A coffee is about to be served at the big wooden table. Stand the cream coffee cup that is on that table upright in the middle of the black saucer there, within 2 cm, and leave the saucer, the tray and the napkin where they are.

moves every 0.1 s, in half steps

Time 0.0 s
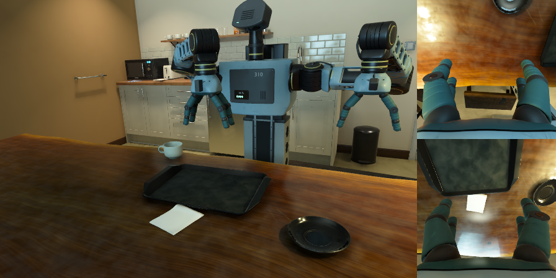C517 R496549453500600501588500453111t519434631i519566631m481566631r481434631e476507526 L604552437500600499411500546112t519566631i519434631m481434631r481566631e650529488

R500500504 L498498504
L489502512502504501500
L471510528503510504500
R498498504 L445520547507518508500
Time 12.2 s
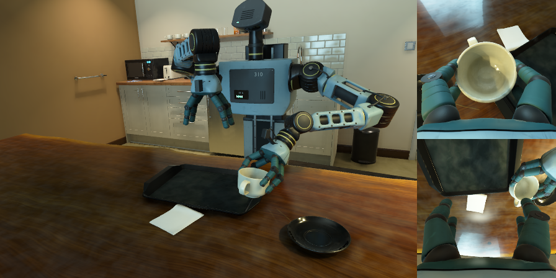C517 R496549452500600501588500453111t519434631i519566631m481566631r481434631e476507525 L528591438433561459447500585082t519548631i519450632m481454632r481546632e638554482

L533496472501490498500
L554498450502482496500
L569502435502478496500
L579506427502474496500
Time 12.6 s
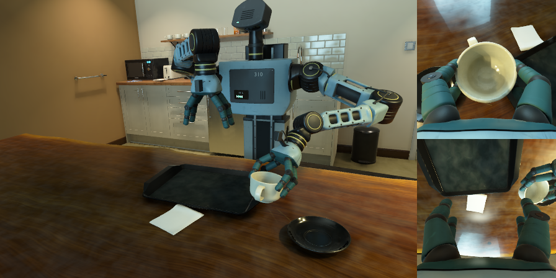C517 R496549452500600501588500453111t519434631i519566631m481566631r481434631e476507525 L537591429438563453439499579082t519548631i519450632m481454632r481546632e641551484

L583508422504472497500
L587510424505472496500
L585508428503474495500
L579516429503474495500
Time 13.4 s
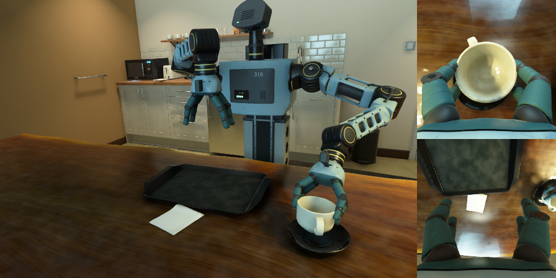C517 R496549452500600501588500453111t519434631i519566631m481566631r481434631e476507526 L562600406455567441420499560082t519548631i519450632m481454632r481546632e645549486

L510540499
L504530505
L502520505
L500510504
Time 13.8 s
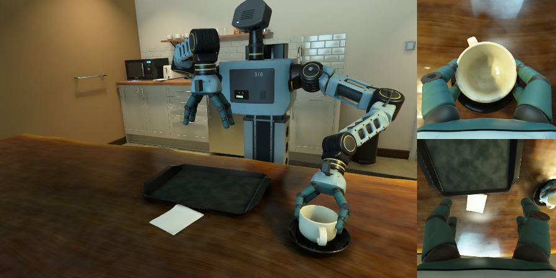C517 R495549452500600501588500453111t519434631i519566631m481566631r481434631e476507526 L563606406456568441419500559082t519548631i519450632m481454632r481546632e644551486

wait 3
Lt500486500i500521500m500518499r500481499
L500500504t500495500i500507500m500506500r500493500
L502498505t500501500i500499500m500499500r500501500
L505492507t500504500i500497500m500497500r500503500
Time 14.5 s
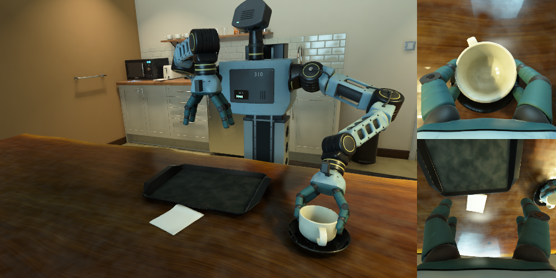C517 R495549452500600501588500453111t519434631i519566631m481566631r481434631e476507525 L563606406457568441419500559084t519549631i519448631m481452632r481547632e644551486

L508480514t500505500i500496500m500496500r500505500
L512464520t500513500i500487500m500486500r500515500
L520438531t500513500m500485499
L527416542t500508500i500494500m500490499r500510499
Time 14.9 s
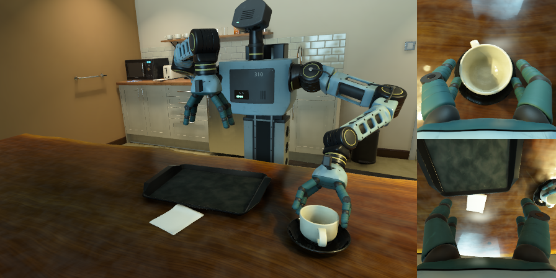C517 R496549452500600501588500453111t519434631i519566631m481566631r481434631e476507525 L565601409457568440419500559107t519561631i519438631m481441632r481559632e647547488

L534404550m500497499r500503499
L539404553t500499500i500502500
L535414549
L527430538
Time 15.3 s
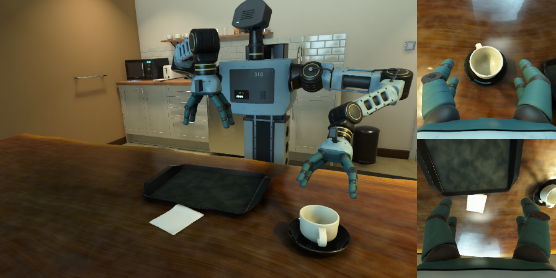C517 R496549453500600501588500453111t519434631i519566631m481566631r481434631e476507525 L571585417457567440419500559109t519562631i519438631m481438631r481562631e655533494

L515456522
L506478510
hold
hold
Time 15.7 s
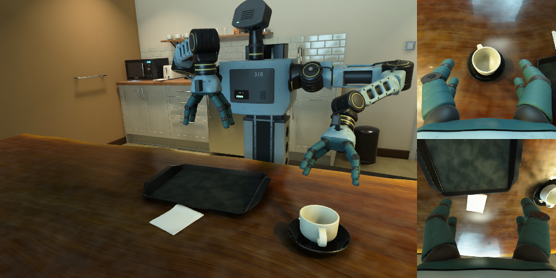C517 R495549452500600501588500453111t519434631i519566631m481566631r481434631e476507525 L573580419457568440419500559108t519562631i519438631m481438631r481562631e657528497

hold
hold
hold
hold
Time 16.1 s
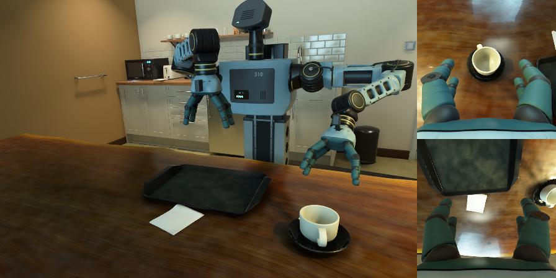C517 R496549452500600501588500453111t519434631i519566631m481566631r481434631e476507525 L573580419456568441419500559108t519562631i519438631m481438631r481562631e657528497

hold
hold
hold
hold
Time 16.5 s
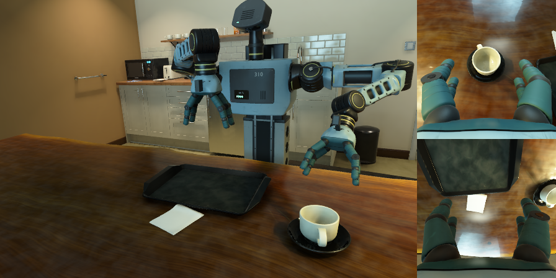C517 R496549452500600501588500453111t519434631i519566631m481566631r481434631e476507525 L573580419456568441419500559108t519562631i519438631m481438631r481562631e657528497

done
